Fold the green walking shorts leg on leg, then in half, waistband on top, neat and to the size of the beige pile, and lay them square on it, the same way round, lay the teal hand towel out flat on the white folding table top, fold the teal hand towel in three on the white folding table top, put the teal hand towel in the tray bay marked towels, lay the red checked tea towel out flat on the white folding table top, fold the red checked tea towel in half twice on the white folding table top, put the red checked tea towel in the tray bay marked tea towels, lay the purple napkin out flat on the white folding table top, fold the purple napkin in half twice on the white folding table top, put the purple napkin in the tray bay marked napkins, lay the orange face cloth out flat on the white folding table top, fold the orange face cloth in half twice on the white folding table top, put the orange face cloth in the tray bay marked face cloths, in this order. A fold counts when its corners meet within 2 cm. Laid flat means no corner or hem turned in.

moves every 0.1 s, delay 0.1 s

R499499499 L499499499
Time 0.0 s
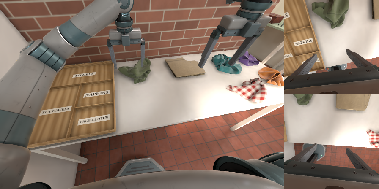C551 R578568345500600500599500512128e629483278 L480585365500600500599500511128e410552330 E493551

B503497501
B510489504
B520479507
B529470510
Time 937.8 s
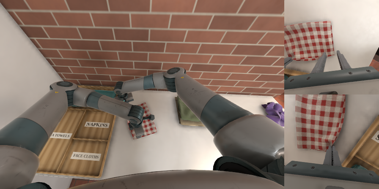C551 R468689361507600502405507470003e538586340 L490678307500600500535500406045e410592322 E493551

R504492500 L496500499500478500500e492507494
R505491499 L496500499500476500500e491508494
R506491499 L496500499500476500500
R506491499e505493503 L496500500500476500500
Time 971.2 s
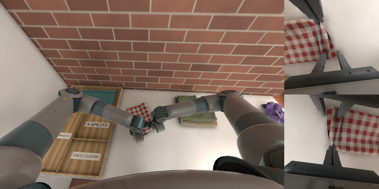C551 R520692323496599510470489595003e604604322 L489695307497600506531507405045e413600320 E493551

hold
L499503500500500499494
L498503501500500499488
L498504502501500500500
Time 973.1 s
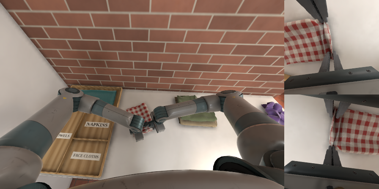C551 R520692323496599510470489595003e604604322 L488695311497599510531510405014e412599320 E493551

L496504504
L496504505
L496504505
hold
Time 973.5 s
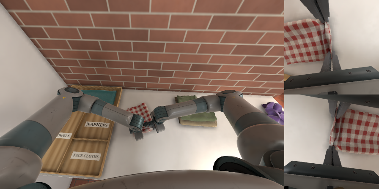C551 R520692323496599510470489595003e604604322 L488695312497599510531510405007e412599321 E493551

hold
hold
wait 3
L497500500
R500501499 L497495500
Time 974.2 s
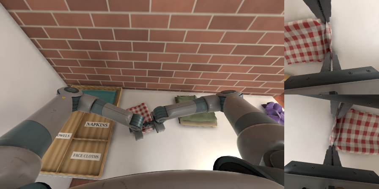C551 R520692323496599510470489595003e604604322 L488695312497599510531510405007e412599321 E493551

R500499499 L497489501
R500496499501500500500 L497483501501500501500
R500491500 L499478501502500501495
R499486501502500500500 L500477501
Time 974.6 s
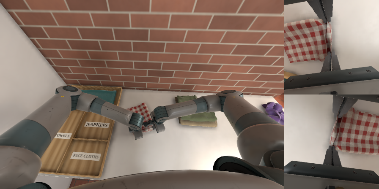C551 R520692322496599510470489595003e605604321 L487692312497599510531511405005e411597320 E493551

R499479502502500500500 L500475501
R498475503502500500500 L499476502502500501500
R497475503502500500500 L498478502e500484507
R497478502 L498483502
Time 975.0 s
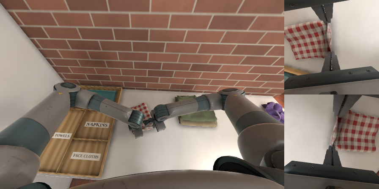C551 R520686323496599512470487594003e605602322 L487684313496599512530513406004e411593322 E493551

R498485501 L499488501
hold
L499497499
hold
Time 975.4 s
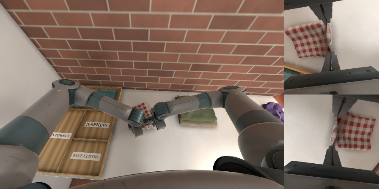C551 R519681324496599513470487594003e605600324 L487681314495599513531514406004e411590324 E493551

hold
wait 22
R498489502501500500500 L498490502
R497479505e499486508 L496480505501500500500
R495466509502500500500e498479512 L494467509502500500500
